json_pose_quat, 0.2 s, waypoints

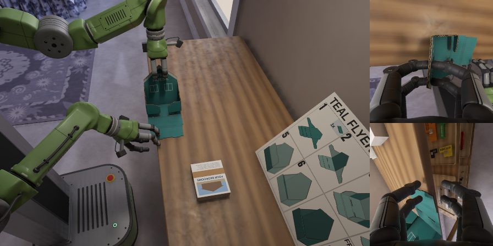R 391 -40 746, 67 -2 -74, -72 23 -66, 40, tips 19 -28 146, 18 28 146, -18 28 146, -18 -28 146. L 476 162 861, -2 -16 -99, -13 -98 16, 0, tips 19 5 128, 18 -9 129, -18 -9 129, -18 6 127. Base. Camera 369 -500 1406, 19 60 -78, 96 -28 1
{"right": {"position": [0.391, -0.040, 0.746], "rotation": [0.275, -0.577, 0.733, -0.233], "gripper": 0.040, "thumb": [0.019, -0.028, 0.146], "index": [0.018, 0.028, 0.146], "middle": [-0.018, 0.028, 0.146], "ring": [-0.018, -0.028, 0.146]}, "left": {"position": [0.476, 0.162, 0.861], "rotation": [0.080, 0.994, -0.067, -0.003], "gripper": 0.000, "thumb": [0.019, 0.005, 0.128], "index": [0.018, -0.009, 0.129], "middle": [-0.018, -0.009, 0.129], "ring": [-0.018, 0.006, 0.127]}, "base": [0.000, 0.000, 0.000]}

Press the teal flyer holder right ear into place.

{"right": {"ring": [-0.018, -0.028, 0.147]}, "left": {"position": [0.472, 0.147, 0.859], "rotation": [0.078, 0.995, -0.067, -0.005], "thumb": [0.018, -0.009, 0.117], "index": [0.017, 0.011, 0.117], "middle": [-0.019, 0.012, 0.113], "ring": [-0.019, -0.010, 0.118]}}
